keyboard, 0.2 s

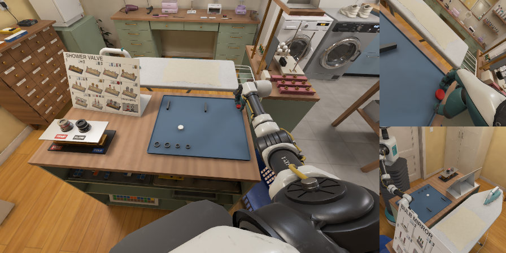R 289 619 663, -1 100 0, -10 0 99, 44, tips 15 17 125, 24 77 125, 6 77 126, -10 40 66, -21 39 59. Base. Head -25 50. Camera 643, 0 77 63, 100 0 0

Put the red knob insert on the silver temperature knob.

> x11 thumb 0 6 1 index 0 -5 0 middle 0 -6 0
